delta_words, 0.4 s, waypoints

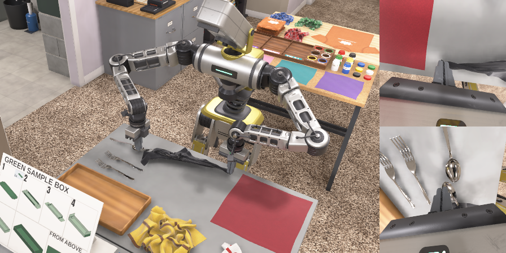R -167 1073 1292, 1 100 0, 51 -1 86, 2. L 224 1100 1196, -3 100 0, -86 -2 51, 2. Base. Camera 1952, 3 59 80, 100 -5 0

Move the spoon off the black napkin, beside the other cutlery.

R left 11 away 3 tipaway 0 close 2 L right 2 tipaway 0 close 2 B500500500
